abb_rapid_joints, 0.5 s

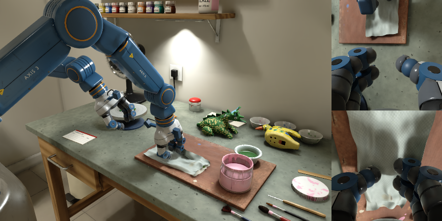R joints -4 44 -23 92 -4 28 -10, 564 -285 50, 23 -2 -97, 97 0 23, 15, tips 0 -19 115, 15 18 117, -15 20 117. L joints 21 76 74 104 -101 59 85, 508 -122 136, 34 -47 -81, -94 -8 -34, 23, tips 0 24 115, 15 -23 117, -15 -22 117. Torso joints 133. Camera -23 -741 491, 72 59 -37, 63 -78 -1
T_ROB_R: MoveAbsJ [-3.8,44.5,-22.8,92.1,-3.8,28.4,-9.8], vmax, fine, tool0;
T_ROB_R: g_MoveTo 15.4;
T_ROB_R: Set_thumb [0.0,-19.3,115.3];
T_ROB_R: Set_index [15.2,17.8,117.0];
T_ROB_R: Set_middle [-14.9,19.7,116.8];
T_ROB_L: MoveAbsJ [20.7,75.8,73.6,104.3,-100.6,59.2,84.7], vmax, fine, tool0;
T_ROB_L: g_MoveTo 23.4;
T_ROB_L: Set_thumb [0.0,23.6,115.3];
T_ROB_L: Set_index [15.2,-22.6,117.0];
T_ROB_L: Set_middle [-15.0,-22.2,117.1];
Set_torso [133.0];

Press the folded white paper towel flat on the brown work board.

T_ROB_R: MoveAbsJ [-3.0,48.0,-22.7,87.4,-3.6,33.7,-9.6], vmax, fine, tool0;
T_ROB_R: g_MoveTo 15.5;
T_ROB_R: Set_thumb [0.0,-20.8,115.5];
T_ROB_R: Set_index [15.2,19.3,117.1];
T_ROB_R: Set_middle [-15.4,18.7,116.1];
T_ROB_L: MoveAbsJ [20.7,75.9,73.6,104.2,-100.5,59.2,84.7], vmax, fine, tool0;
T_ROB_L: g_MoveTo 24.9;
T_ROB_L: Set_thumb [0.0,24.4,115.6];
T_ROB_L: Set_index [15.2,-23.4,117.3];
T_ROB_L: Set_middle [-15.0,-22.9,117.4];
